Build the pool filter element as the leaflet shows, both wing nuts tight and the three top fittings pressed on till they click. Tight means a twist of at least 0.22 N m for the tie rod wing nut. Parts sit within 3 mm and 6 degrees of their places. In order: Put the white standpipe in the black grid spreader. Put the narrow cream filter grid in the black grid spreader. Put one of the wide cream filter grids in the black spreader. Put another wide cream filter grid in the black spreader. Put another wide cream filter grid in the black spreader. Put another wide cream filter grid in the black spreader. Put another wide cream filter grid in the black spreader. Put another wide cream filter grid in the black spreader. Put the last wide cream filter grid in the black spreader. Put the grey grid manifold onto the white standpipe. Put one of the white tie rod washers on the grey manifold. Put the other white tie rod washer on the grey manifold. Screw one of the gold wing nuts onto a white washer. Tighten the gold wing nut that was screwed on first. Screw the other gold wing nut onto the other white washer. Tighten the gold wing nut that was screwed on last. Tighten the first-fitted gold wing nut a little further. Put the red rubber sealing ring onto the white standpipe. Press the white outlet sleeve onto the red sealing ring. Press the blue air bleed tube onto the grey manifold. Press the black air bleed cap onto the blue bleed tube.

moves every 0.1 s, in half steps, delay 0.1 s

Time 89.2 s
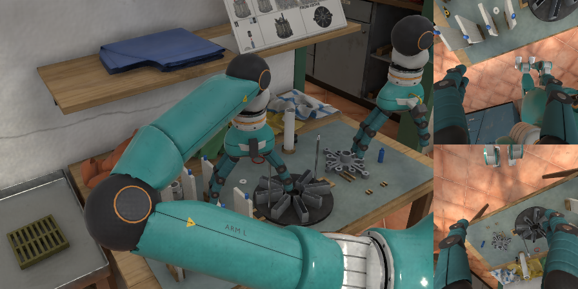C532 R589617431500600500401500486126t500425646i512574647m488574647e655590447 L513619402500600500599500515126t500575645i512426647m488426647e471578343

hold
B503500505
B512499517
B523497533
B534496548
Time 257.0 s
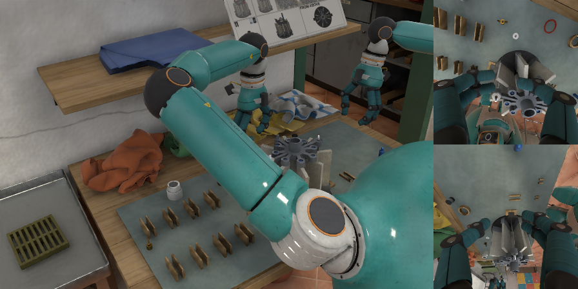C532 R593637503478597487552500414053t500464645i512535646m488535646e677597494 L518633474500600500566501575032t500526630i512476631m488476631e479571410

L475512546500464500500
L477520546500464500500
L482532541500468500500
L487542534502472502500
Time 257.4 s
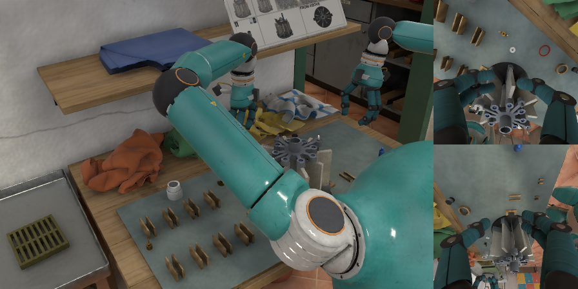C532 R593637503478597487552500414053t500464645i512535646m488535646e677597494 L513637485500600499541500591032t500526630i512476631m488476631e483574417

L492552526502478502500
L498554521500484500500
L499556515500486500500
L501556512502490500500e503518514
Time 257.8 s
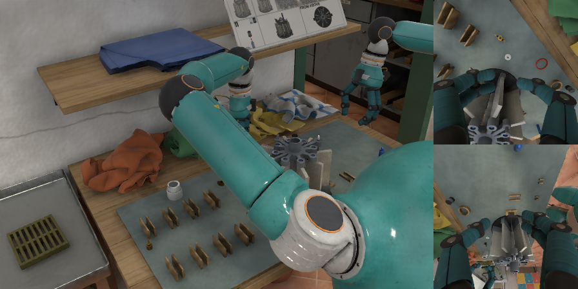C532 R593637503478597487552500414053t500464645i512535646m488535646e677597494 L512647489500600499529501596032t500526630i512476631m488476631e483579421

L500558508502494500500
L501558504500496500500
L500558500
L500556498
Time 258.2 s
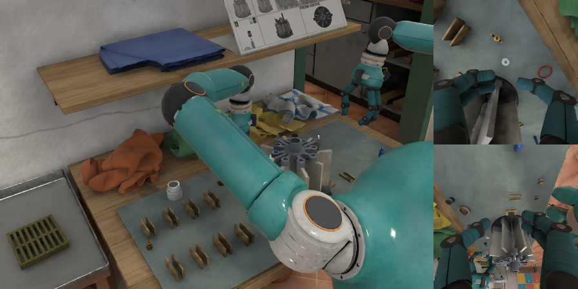C532 R593637503478597487552500414053t500464645i512535646m488535646e677598494 L512661491500600500525500597032t500526630i512476631m488476631e483585424

L500550498
L502542500
L502532500
L500522500
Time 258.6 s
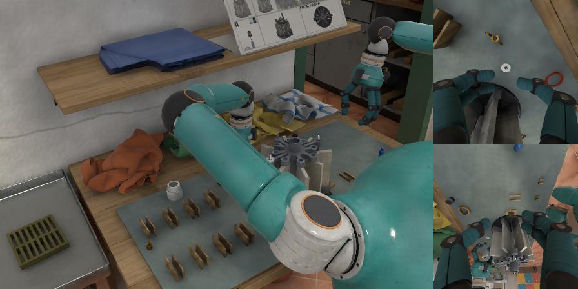C532 R593637503478597487552500414053t500464645i512535646m488535646e677598494 L512670490500600500525500597032t500526630i512476631m488476631e483589425

L500512500
hold
hold
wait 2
L500502500500492500500
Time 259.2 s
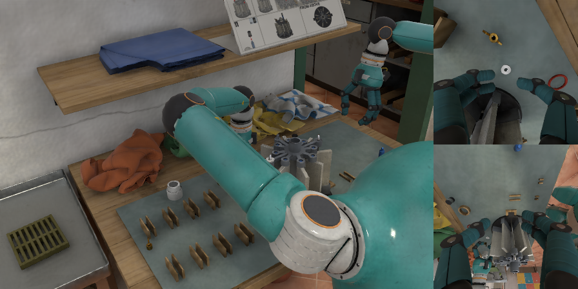C532 R593637503478597487552500414053t500464645i512535646m488535646e677598494 L512672490500600500525500597032t500526630i512476631m488476631e483590426

L500506500500484500500
L500510502500478500500
L500514500500474500500
L500516500500470500500
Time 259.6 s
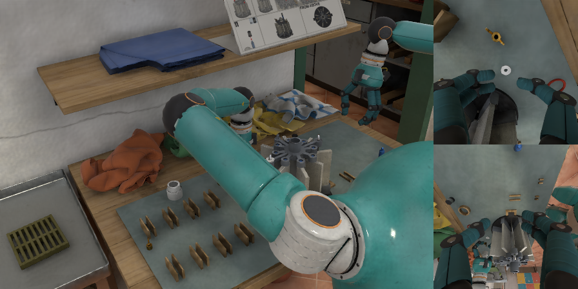C532 R593637503478597487552500414053t500464645i512535646m488535646e677598494 L512673491500600500515500599032t500526630i512476631m488476631e483591426

L500516500500470500500
L500516502500470500500e507498505
L500518502500474500500
L502516500500484500500
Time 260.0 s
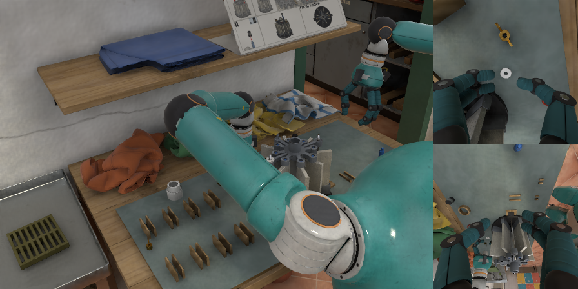C532 R593637503478597487552500414053t500464645i512535646m488535646e676598494 L512677491500600500490500599032t500526630i512476631m488476631e484591428

L500516500500492500500
L500512500
L498510500
hold
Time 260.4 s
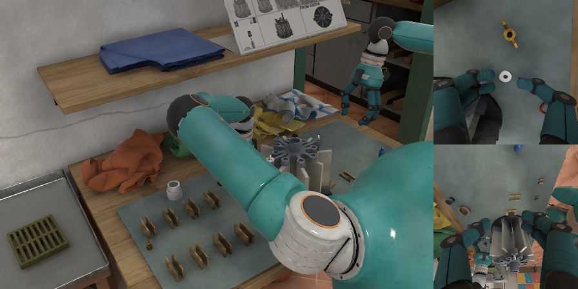C532 R593637503478597487552500414053t500464645i512535646m488535646e676598494 L512680491500600500484500599032t500526630i512476631m488476631e484592428

hold
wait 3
L500500500
L500502500
L502504500
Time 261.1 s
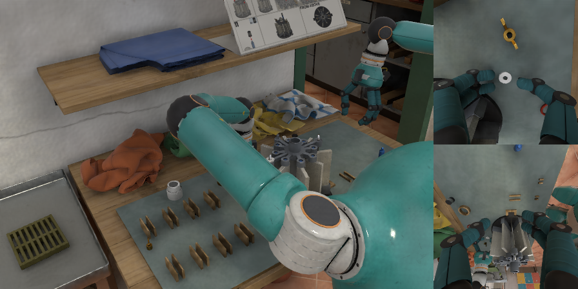C532 R593637503478597487552500414053t500464645i512535646m488535646e677598494 L512681491500600500484500599032t500526630i512476631m488476631e484593428

L502506500
L500508500
L500506500
L500504500
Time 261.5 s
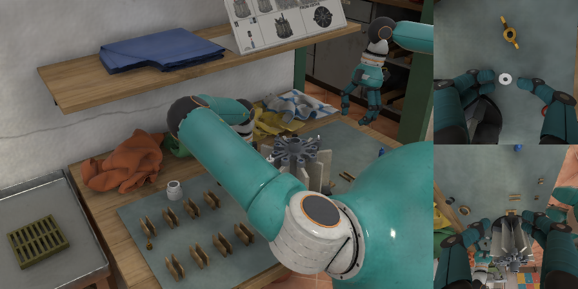C532 R593637503478597487552500414053t500464645i512535646m488535646e677598494 L512682491500600500484500599032t500526630i512476631m488476631e484593428

hold
L500502500
hold
Lt500499500
hold
Lt500494500i500504500m500504500
Li500505500m500505500
Li500505500m500505500
L500502500i500505500m500505500
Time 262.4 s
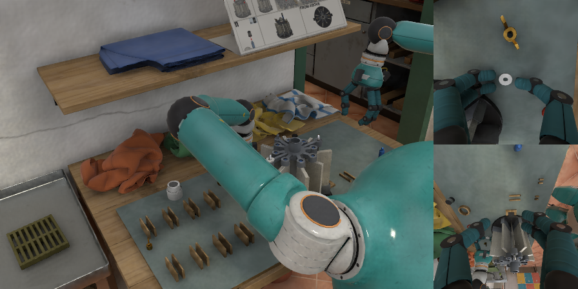C532 R593637503478597487552500414053t500464645i512535646m488535646e677598494 L512682491500600500484500599026t500521630i512479631m488479631e484594428

Lt500498500i500505500m500505500
Lt500498500i500505500m500505500
Lt500497500i500505500m500505500
Lt500496500i500505500m500505500
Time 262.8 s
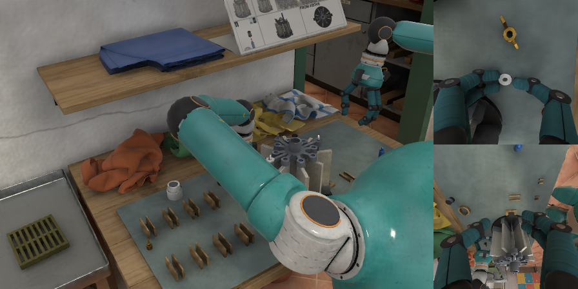C532 R593637503478597487552500414053t500464645i512535646m488535646e677598494 L512682491500600500484500599017t500519629i512485631m488485631e484594428

Lt500496500i500505500m500505500
Lt500501500i500501500m500505500
Lm500506500
Li500500499m500506499
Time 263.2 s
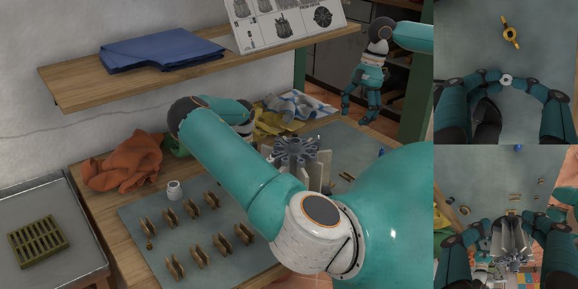C532 R593637503478597487552500414053t500464645i512535646m488535646e676598494 L512682491500600500484500599013t500518630i512487631m488489631e484594428

R500500500 Lm500506500
Lt500497499i500501499m500501499
Lt500495499i500503499m500501499
Lm500501498
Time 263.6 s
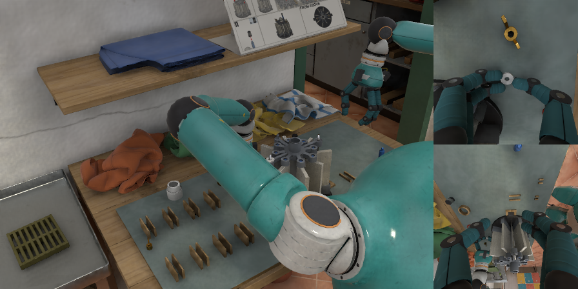C532 R593637503478597487552500414053t500464645i512535646m488535646e677598494 L512682491500600500484500599011t500518629i512487631m488492631e484594428

hold
hold
Li500504498
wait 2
L500498500
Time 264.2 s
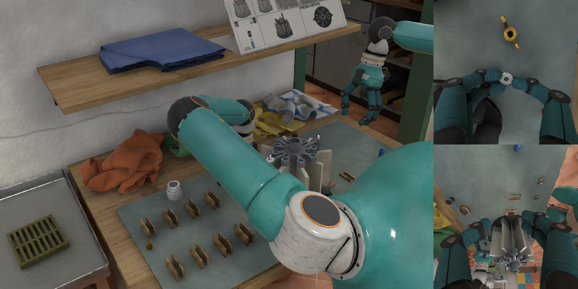C532 R593637503478597487552500414053t500464645i512535646m488535646e677598494 L512682491500600500484500599011t500517629i512487631m488492630e484594428

L500494500
L500488500
L500482500t500497498m500501500
L500480500
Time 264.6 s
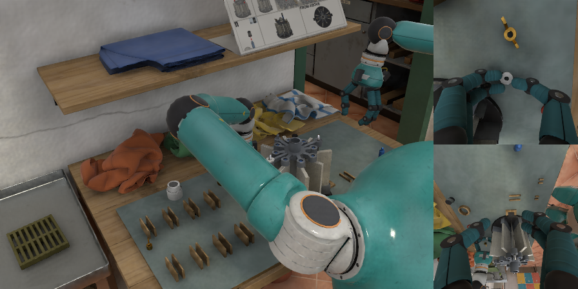C532 R593637503478597487552500414053t500464645i512535646m488535646e677598494 L512681491500600500484500599011t500517630i512487631m488492630e484593428

L498482500
L498482500
L500482502
L502482502
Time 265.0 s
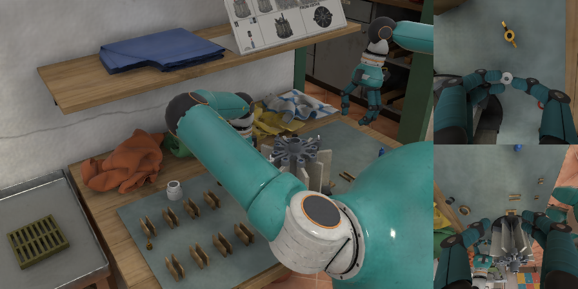C532 R593637503478597487552500414053t500464645i512535646m488535646e677598494 L512677491500600500484500599011t500517630i512487631m488492630e484591427

L500482500
L500482500
L500482500
hold
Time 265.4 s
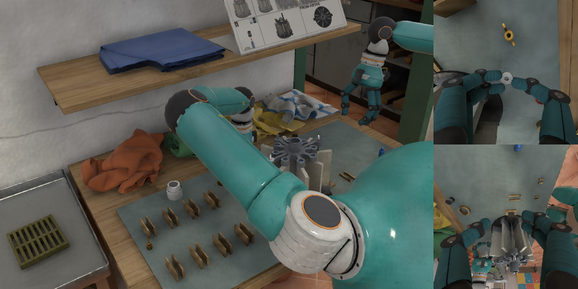C532 R593637503478597487552500414053t500464645i512535646m488535646e677598494 L512673491500600500484500599011t500517630i512487631m488492630e484589427

hold
hold
hold
L500488500
L500474500
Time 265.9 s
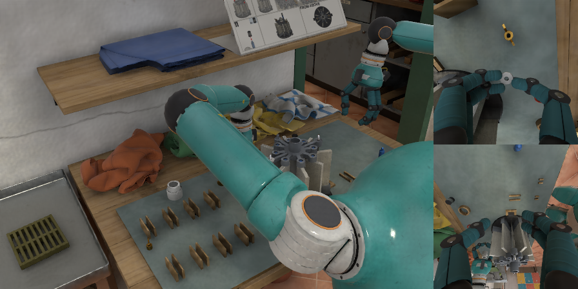C532 R593637503478597487552500414053t500464645i512535646m488535646e677598494 L512672491500600500484500599011t500517630i512487631m488492630e484588426

L500460500
L500450500
L500444500
L500444500i500505497m500500501
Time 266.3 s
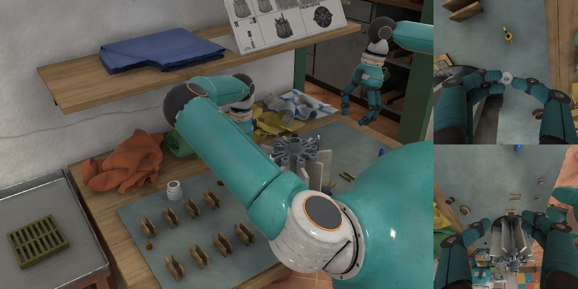C532 R593637503478597487552500414053t500464645i512535646m488535646e677598494 L512661491500600500484500599011t500517630i512487631m488492630e484583424

L500446500e508470492
L498444502
L500442502t500498499i500504499m500501499
L500448498
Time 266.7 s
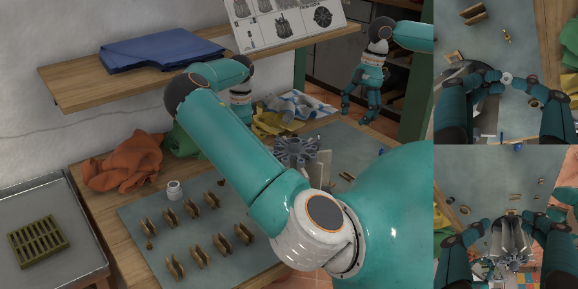C532 R593637503478597487552500414053t500464645i512535646m488535646e677597494 L512650491500600500484500599011t500518630i512487631m488492631e485579423

L506446499i500504498m500500499
L514446497500498500500
L523452495500496502500
L531458493500494500500t500497498
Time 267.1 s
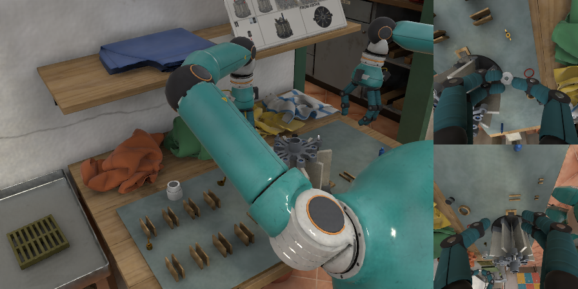C532 R593637503478597486552500414053t500464645i512535646m488535646e677597494 L514638490500600500483500599011t500518630i512487631m488492630e487574421

L539464491500492500500m500501499
L543466490500492500500m500501500
L548474487498492500500m500500501
L552480486498490500500
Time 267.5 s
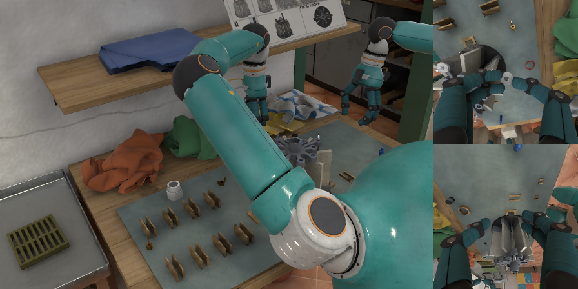C532 R593637503478597487552500414053t500464645i512535646m488535646e677597494 L524630488500600500477500597011t500518630i512487631m488492631e492568421

L552490486500490500500m500501500
L554496486500492500500
L554500486500492500500m500500499e525484503
L553502488500492498500e527484502
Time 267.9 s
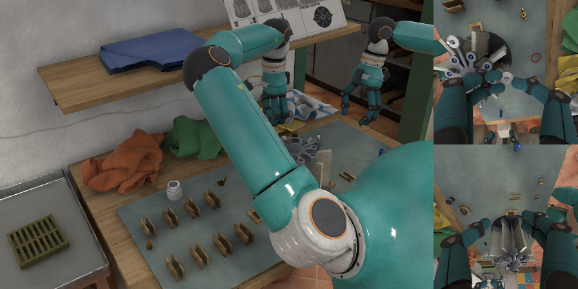C532 R593637503478597487552500414053t500464645i512535646m488535646e677597494 L534629485499600500471500596011t500518630i512487631m488492631e496566421

L554504486500492498500e526488505
L552502486500492500500
L552502486500492500500
L554502486500492500500
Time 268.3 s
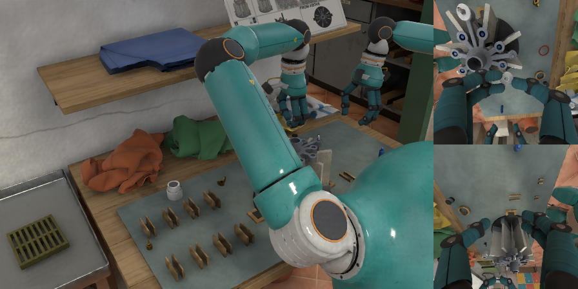C532 R593637503478597487552500414053t500464645i512535646m488535646e677598494 L546629482499600500465500594011t500517630i512487631m488492630e502563422

L554502486500492500500e521498510
L552502484500492500500e515506513
L546504488500492498500e517506513
L539504491500492498500e518500508
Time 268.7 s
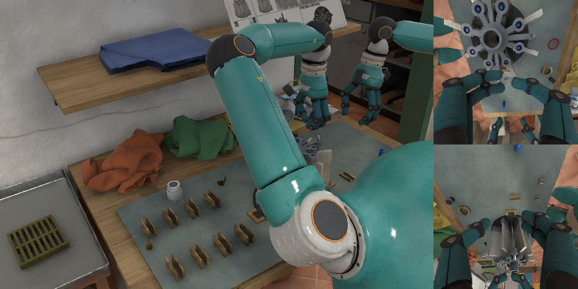C532 R593637503478597486552500414053t500464645i512535646m488535646e677598494 L558630479500600500459500591011t500517630i512487631m488492630e508563425

L531500493
L521500493500498500500
L509502496500498500500
hold
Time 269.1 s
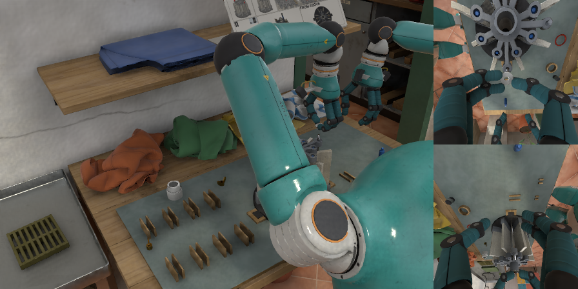C532 R593637503478597487552500414053t500464645i512535646m488535646e677597494 L563630478500600500457500590011t500517630i512487631m488492630e510562426

hold
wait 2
L500502502500500502500
L500506502501500504500
L500512502499500506500
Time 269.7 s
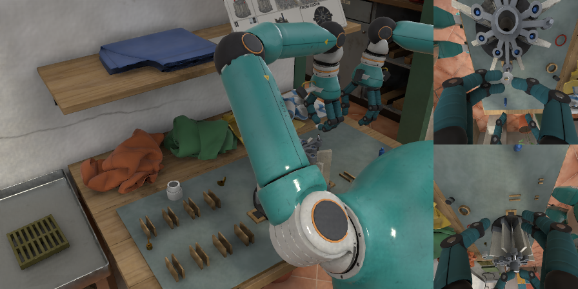C532 R593637503478597487552500414053t500464645i512535646m488535646e677597494 L563630478499600500456500590011t500517630i512487631m488492630e511562426

L500514502500500508500e508510510
L500514502500500510500e505516513
L500514502500500508500e507514513
L500512502500500508500e508508508
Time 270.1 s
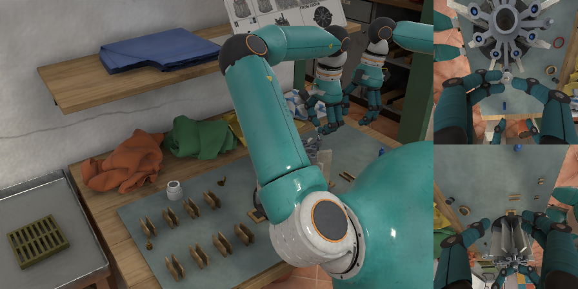C532 R593637503478597486552500414053t500464645i512535646m488535646e677598494 L563633478494600500456497590011t500517630i512487631m488492630e512564428

L500512502501500506500e510504506
L500510502501500504500
L500506500501500504500
L500502500
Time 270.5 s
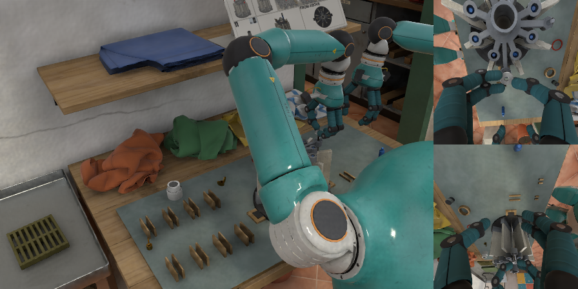C532 R593637503478597487552500414053t500464645i512535646m488535646e677598494 L563636479489599500456495590011t500517630i512487631m488492630e515565430

hold
hold
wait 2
L500502500
L500504500
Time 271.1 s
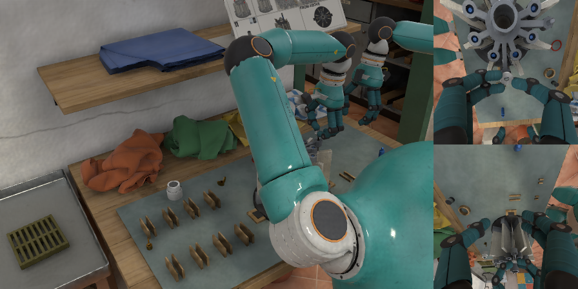C532 R593637503478597487552500414053t500464645i512535646m488535646e677598494 L563636478488599500456494590011t500517630i512487631m488492630e515565430

L500508500
L500512500
L500512498
L500512500
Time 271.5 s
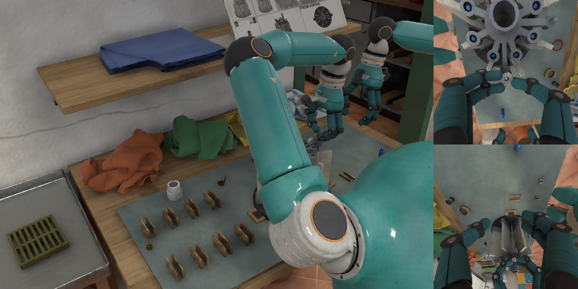C532 R593637503478597487552500414053t500464645i512535646m488535646e677598494 L563638478488599501456494590011t500517629i512487630m488492630e515565430

L500510500
L500508500
L500506500i500503499m500502499
L500506500
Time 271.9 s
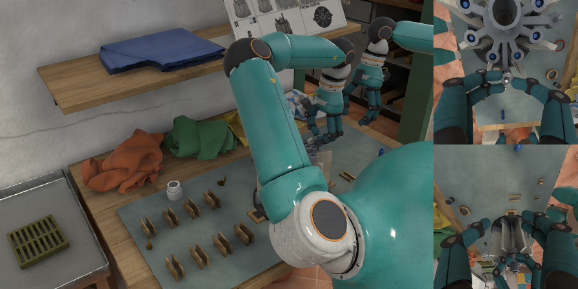C532 R593637503478597487552500414053t500464645i512535646m488535646e677598494 L563640478488599500456494590010t500517629i512487630m488492630e514566431

Lt500497499m500501500
hold
hold
Li500504499
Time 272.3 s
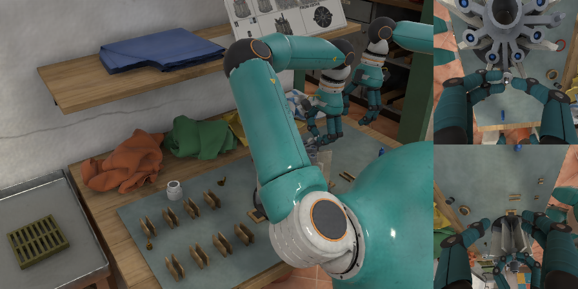C532 R593637503478597487552500414053t500464645i512535646m488535646e677598494 L563640478488599500456494590010t500517630i512487631m488492630e514567431

Lt500497498
hold
hold
Lt500498499i500502499
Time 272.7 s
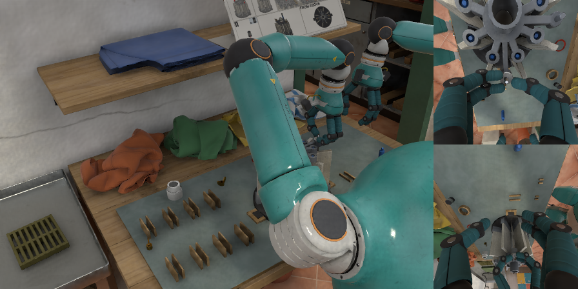C532 R593637503478597487552500414053t500464645i512535646m488535646e677598494 L563640478488599500456494590010t500517630i512488631m488492631e514567431

Lt500500501i500501500m500501500
L500498500t500502500i500498500m500498500
Lt500503500i500497500m500497500
Lt500504499i500495500m500495500
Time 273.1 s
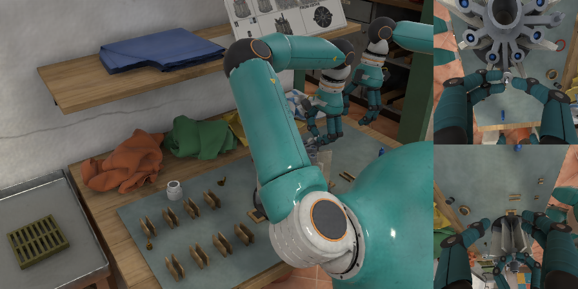C532 R593637503478597487552500414053t500464645i512535646m488535646e677598494 L563640478488599500456494590013t500519630i512486631m488491631e514566431

Lt500507500i500492500m500488500
Lt500505500i500492500m500488500
Lt500503500
Lm500495500
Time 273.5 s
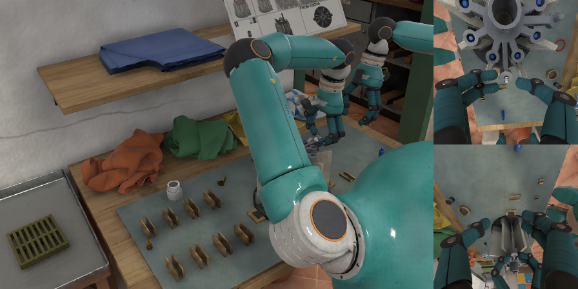C532 R593637503478597487552500414053t500464645i512535646m488535646e677598494 L563640478488599500456494590028t500524630i512479631m488480631e514566431

hold
hold
Lt500499500
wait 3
L500498500
L500494500
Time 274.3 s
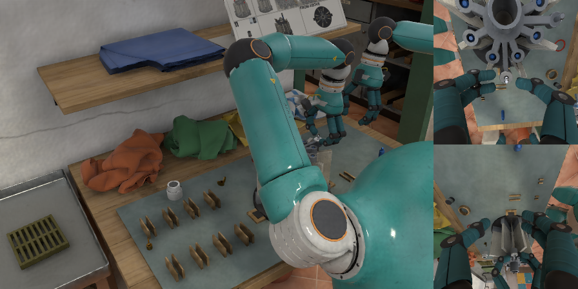C532 R593637503478597487552500414053t500464645i512535646m488535646e677598494 L563640478488599500456494590030t500524630i512477631m488477631e514566431

L500486500
L498476500
L498466500
L494462499499498496500
